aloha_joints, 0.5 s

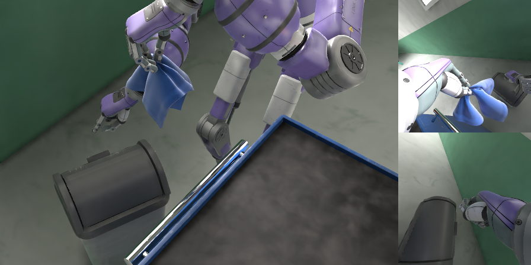R joints 21 9 -23 99 -33 -82 67, 407 -199 673, -6 -12 -99, 73 -69 4, 0, tips 40 82 89, 21 110 122, 5 38 67, -9 36 61. L joints 94 30 -43 109 70 -96 24, 494 43 1095, -8 -3 -100, -75 67 4, 0, tips 19 -37 126, 22 -53 126, 4 -49 125, -12 -47 122. Torso joints 434. Camera 1019 562 1686, -54 -41 -74, -62 79 1
[1.646, 0.522, -0.757, 1.907, 1.219, -1.670, 0.416, 0.00, 0.019, -0.037, 0.126, 0.022, -0.053, 0.126, 0.004, -0.049, 0.125, -0.012, -0.047, 0.122, 0.370, 0.153, -0.402, 1.723, -0.569, -1.434, 1.176, 0.00, 0.040, 0.082, 0.089, 0.021, 0.110, 0.122, 0.005, 0.038, 0.067, -0.009, 0.036, 0.061, 0.434]

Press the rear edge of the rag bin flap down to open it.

[1.692, 0.212, -0.983, 1.664, 1.130, -1.625, 0.238, 0.00, 0.020, -0.077, 0.105, 0.018, -0.028, 0.114, 0.005, -0.039, 0.119, -0.012, -0.047, 0.122, 0.641, -0.053, -0.626, 1.314, -0.598, -1.706, 1.600, 0.00, 0.040, 0.082, 0.089, 0.021, 0.111, 0.122, 0.005, 0.038, 0.067, -0.010, 0.035, 0.062, 0.434]
